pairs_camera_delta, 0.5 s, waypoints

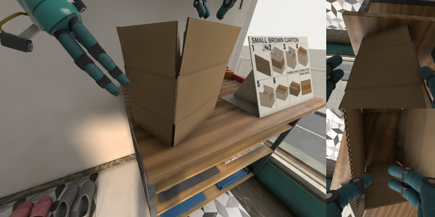R 114 -226 256, -11 78 61, -72 -49 50, 23, tips 0 -21 145, 12 20 146, -12 19 146. L -102 -71 237, 51 62 60, -39 -45 80, 116, tips 0 69 145, 12 -65 146, -12 -65 147. Base. Head -3 32. Camera 257, 0 -85 -53

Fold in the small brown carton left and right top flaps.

R: position x=+11 y=-39 z=+63 rotation rx=+3.0 ry=-0.1 rz=+3.1 grip=-15 thumb thumb_x=+0 thumb_y=+8 thumb_z=+0 index index_x=+0 index_y=-8 index_z=+0 middle middle_x=+0 middle_y=-9 middle_z=+0 | L: position x=+13 y=-17 z=-20 rotation rx=-1.4 ry=-9.1 rz=-1.0 grip=-17 thumb thumb_x=+0 thumb_y=-7 thumb_z=+0 index index_x=+0 index_y=+11 index_z=+0 middle middle_x=+0 middle_y=+9 middle_z=+0 | base forward=+0 left=+0 turn_left=+0.0
